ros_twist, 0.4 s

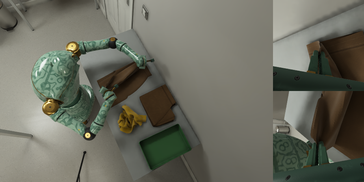R 430 16 915, -40 51 -76, 83 -14 -54, 4. L 690 347 870, 8 48 -87, 14 -87 -47, 5. Base. Camera 692 -408 2224, -1 33 -94, 98 20 6

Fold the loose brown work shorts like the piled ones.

right_twist: {linear: {x: -0.065, y: 0.082, z: 0.067}, angular: {x: -0.08, y: -0.05, z: 0.00}}
right_gripper: {position: 0.003}
left_twist: {linear: {x: -0.027, y: 0.037, z: 0.023}, angular: {x: -0.04, y: -0.03, z: -0.04}}
left_gripper: {position: 0.003}
cmd_vel: {linear: {x: 0.000, y: 0.000}, angular: {z: 0.000}}
